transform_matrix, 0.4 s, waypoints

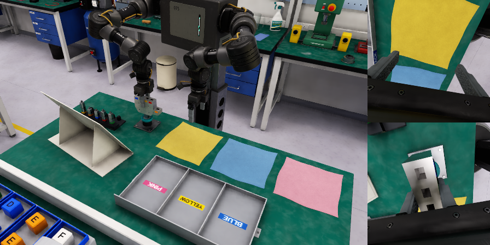R 394 -60 141, 0 0 -100, -99 -17 0, 34. L 351 237 182, 0 0 -100, -98 -18 0, 110. Base. Camera 1250 853 924, -64 -49 -59, -62 79 1
right matrix: 0.171 -0.985 -0.003 0.394 -0.985 -0.171 0.001 -0.060 -0.002 0.003 -1.000 0.141; gripper: 0.034
left matrix: 0.176 -0.984 0.000 0.351 -0.984 -0.176 -0.005 0.237 0.005 0.001 -1.000 0.182; gripper: 0.110
base: 0.000 0.000 0.000

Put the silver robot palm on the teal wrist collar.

right matrix: 0.171 -0.985 -0.003 0.394 -0.985 -0.171 0.002 -0.060 -0.003 0.003 -1.000 0.133; gripper: 0.024
